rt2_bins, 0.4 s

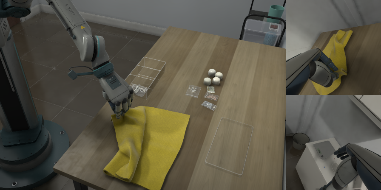R 499 1 354, 0 0 -100, 98 -17 0, 93, tips 15 -10 122, 21 103 119, 4 105 123, -13 105 119, -28 101 98. L 598 533 49, -4 10 -99, -88 -47 -1, 0, tips 15 -39 122, 22 -54 121, 2 -50 124, -13 -48 120, -28 -50 106. Camera 1244 466 658, -75 17 -63, 21 98 1

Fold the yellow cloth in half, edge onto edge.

0 128 128 128 128 128 128 0 128 128 128 128 128 128 128 128 128 128 128 128 128 128 128 132 148 151 128 128 155 255 128 128 128 128 128 128 128 128 128 128 128 128 128 128 128
